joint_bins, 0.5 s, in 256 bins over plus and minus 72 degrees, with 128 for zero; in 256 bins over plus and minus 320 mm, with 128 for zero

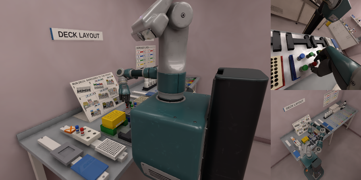R joints 106 61 -112 70 131 -107 -124, 477 -366 103, 0 3 -100, -70 71 1, 10, tips 15 29 125, 16 62 126, 6 45 64, -10 43 57, -22 41 52. Torso joints 596. Base. Camera -66 356 489, 52 -80 -30, -84 -54 -4

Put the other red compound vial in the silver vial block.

133 121 128 136 136 133 143 53 128 126 128 128 131 128 128 127 132 128 127 131 128 128 130 128 128 128 128
